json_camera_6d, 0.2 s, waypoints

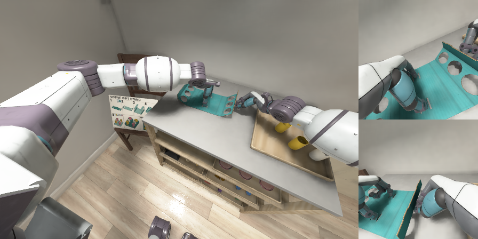R 329 -84 699, -60 23 76, 43 -71 56, 0, tips 20 50 153, 25 63 155, 9 54 83. L 181 -131 755, 16 67 73, -43 71 -56, 54, tips 22 -7 153, 21 -108 155, 9 -55 93. Base. Head 22 52. Camera 1376, 0 -62 -79
{"right": {"position": [0.329, -0.084, 0.699], "rotation": [-0.674, -0.662, -0.327, 0.429, -0.712, 0.556], "gripper": 0.000, "thumb": [0.020, 0.050, 0.153], "index": [0.025, 0.063, 0.155], "middle": [0.009, 0.054, 0.083]}, "left": {"position": [0.181, -0.131, 0.755], "rotation": [0.889, 0.227, -0.398, -0.432, 0.709, -0.558], "gripper": 0.054, "thumb": [0.022, -0.007, 0.153], "index": [0.021, -0.108, 0.155], "middle": [0.009, -0.055, 0.093]}, "base": [0.000, 0.000, 0.000], "head": [0.385, 0.909]}

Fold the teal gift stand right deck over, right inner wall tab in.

{"right": {"position": [0.314, -0.096, 0.696], "rotation": [-0.674, -0.662, -0.327, 0.429, -0.711, 0.557], "gripper": 0.000, "thumb": [0.025, 0.078, 0.141], "index": [0.031, 0.035, 0.141], "middle": [0.009, 0.054, 0.079]}, "left": {"position": [0.181, -0.125, 0.762], "rotation": [0.888, 0.227, -0.399, -0.431, 0.712, -0.554], "gripper": 0.053, "thumb": [0.021, -0.008, 0.153], "index": [0.021, -0.108, 0.155], "middle": [0.009, -0.055, 0.093]}, "base": [0.000, 0.000, 0.000], "head": [0.383, 0.907]}
